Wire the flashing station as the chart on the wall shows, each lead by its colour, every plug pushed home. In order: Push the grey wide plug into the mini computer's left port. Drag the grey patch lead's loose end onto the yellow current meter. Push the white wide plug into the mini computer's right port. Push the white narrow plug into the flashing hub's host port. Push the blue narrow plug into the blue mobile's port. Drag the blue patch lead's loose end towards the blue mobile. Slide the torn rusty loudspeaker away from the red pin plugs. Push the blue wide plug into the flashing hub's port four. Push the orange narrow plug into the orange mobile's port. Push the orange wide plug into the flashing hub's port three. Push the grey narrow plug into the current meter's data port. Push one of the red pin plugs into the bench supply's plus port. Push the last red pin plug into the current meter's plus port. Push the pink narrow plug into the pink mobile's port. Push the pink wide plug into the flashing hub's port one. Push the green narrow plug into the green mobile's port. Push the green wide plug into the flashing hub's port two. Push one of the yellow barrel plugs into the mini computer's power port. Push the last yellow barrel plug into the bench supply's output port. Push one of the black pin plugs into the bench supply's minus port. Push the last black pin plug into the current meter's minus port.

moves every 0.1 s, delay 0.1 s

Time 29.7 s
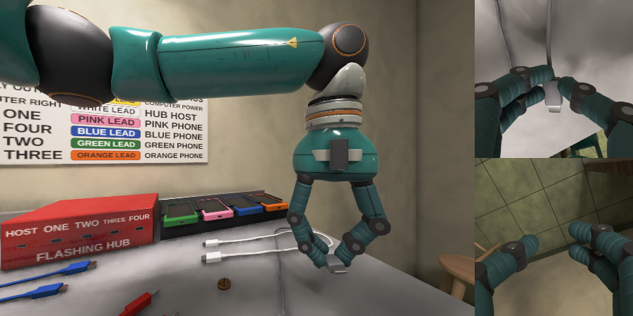C499 R624501305500600500400500495026t500478646i512521647m488521647e633446231 L527527301500600500595500469007t500512645i512491645m488485647e453473297 E492500

L502478516500482500500
L501482514500482500500
L501484513499482500500
L499486514499482500500
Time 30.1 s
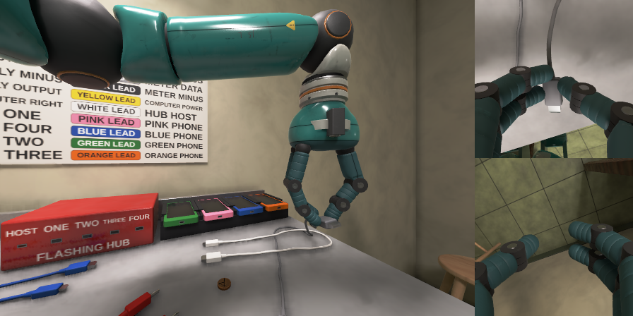C499 R624501305500600500400500495026t500478646i512521647m488521647e633446231 L528517309501600499600499500007t500512645i512491645m488485647e455466296 E492500

L498487514499482499500
L497487514499482499500
L498487514499482499500
L499487514499483499500
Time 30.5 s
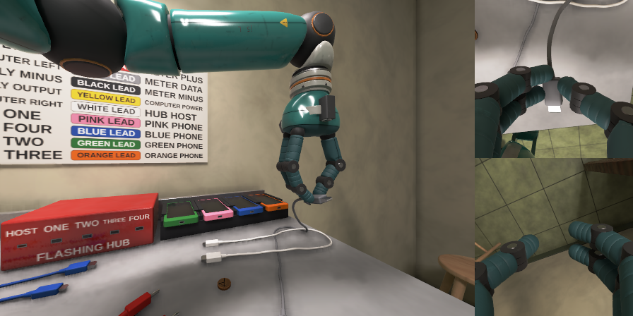C499 R624501305500600500400500495026t500478646i512521647m488521647e633446231 L527512314502600498597499524007t500512645i512491645m488485647e455464296 E492500

L500487514499483500500
L500487514499482500500
L499488515499482499500
L499489514499482499500
